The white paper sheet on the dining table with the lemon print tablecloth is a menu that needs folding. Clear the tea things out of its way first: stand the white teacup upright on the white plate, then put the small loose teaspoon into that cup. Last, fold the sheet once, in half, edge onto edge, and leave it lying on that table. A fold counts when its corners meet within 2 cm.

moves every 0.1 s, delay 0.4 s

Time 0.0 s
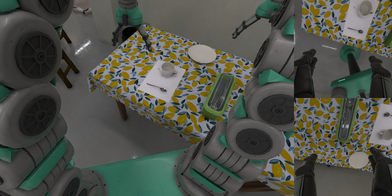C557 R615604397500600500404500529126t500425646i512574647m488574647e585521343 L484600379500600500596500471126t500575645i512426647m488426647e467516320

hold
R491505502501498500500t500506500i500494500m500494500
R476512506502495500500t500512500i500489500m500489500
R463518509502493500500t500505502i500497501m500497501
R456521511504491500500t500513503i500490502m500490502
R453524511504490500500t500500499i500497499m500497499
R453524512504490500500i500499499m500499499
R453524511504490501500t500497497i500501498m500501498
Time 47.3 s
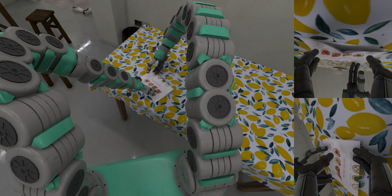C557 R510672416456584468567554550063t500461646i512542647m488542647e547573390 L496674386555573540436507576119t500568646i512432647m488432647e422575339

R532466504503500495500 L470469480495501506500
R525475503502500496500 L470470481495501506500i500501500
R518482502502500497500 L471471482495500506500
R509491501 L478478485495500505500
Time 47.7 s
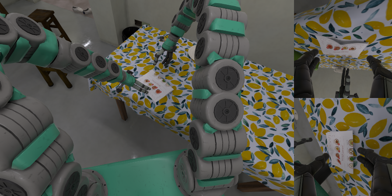C557 R522657417461588472570548552070t500456645i512544647m488543647e554559383 L485662379549579536435506576121t500569646i512431647m488432647e419555327

R502497501 L485485490
L492493494498501501500
hold
hold
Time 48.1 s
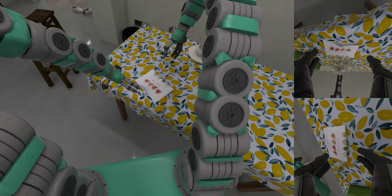C557 R532647418466591476573542554070t500456645i512543647m488543647e558553380 L472649371542585531435505576120t500570646i512432647m488432647e417542315

hold
hold
hold
hold
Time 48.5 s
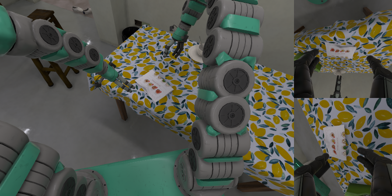C557 R532647419466591475573542554070t500456645i512543647m488543647e557553380 L469646369541586529435506576120t500570646i512432647m488432647e416540313

hold
hold
hold
hold
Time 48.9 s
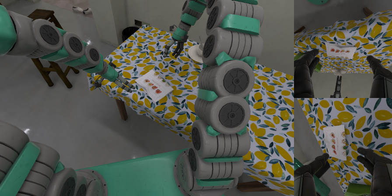C557 R532647419466591475573542554070t500456645i512543647m488543647e557553380 L469646369541587528435506576120t500570646i512432647m488432647e416540313

hold
hold
hold
hold
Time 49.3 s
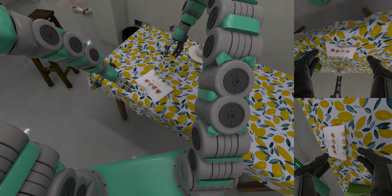C557 R532647419466591475573542554070t500456645i512543647m488543647e557553380 L469646369541587528435506576120t500570646i512432647m488432647e416540313

done
